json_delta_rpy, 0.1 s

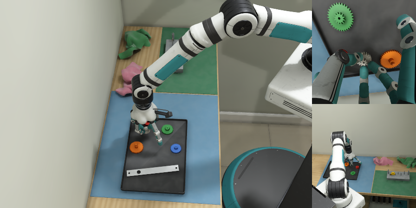R 529 442 57, 0 0 -100, 53 85 0, 16, tips 0 -17 147, 89 -29 145, 9 13 147, -9 13 147, -94 -31 144. Camera -72 1106 1307, 40 -49 -78, -80 -60 -3

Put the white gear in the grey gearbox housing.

{"arm": {"position": {"x": 1.0, "y": -3.7, "z": 15.9}, "rotation": {"roll": 0.0, "pitch": 0.0, "yaw": 1.0}, "grip": 0.01}}
